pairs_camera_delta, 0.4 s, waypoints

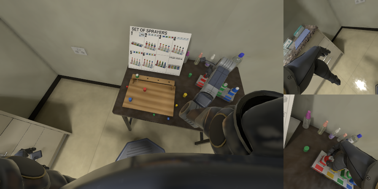R 455 -138 801, -1 47 88, 52 -75 41, 15, tips 14 32 124, 24 60 125, 6 62 125, -10 41 58, -21 40 53. L -452 285 504, 0 47 88, 79 54 -29, 96, tips 15 12 123, 21 -106 124, 4 -106 125, -13 -107 122, -28 -104 102. Base. Camera 743, 0 -47 -88

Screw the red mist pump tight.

R: position x=+0 y=-1 z=+0 rotation rx=-0.4 ry=+21.3 rz=+39.3 grip=-14 thumb thumb_x=+2 thumb_y=+21 thumb_z=-7 index index_x=-2 index_y=-9 index_z=-3 middle middle_x=+0 middle_y=-10 middle_z=-4 ring ring_x=+0 ring_y=+1 ring_z=-1 little little_x=+0 little_y=+1 little_z=-1 | L: position x=+0 y=+0 z=+0 | base forward=+0 left=+0 turn_left=+0.0
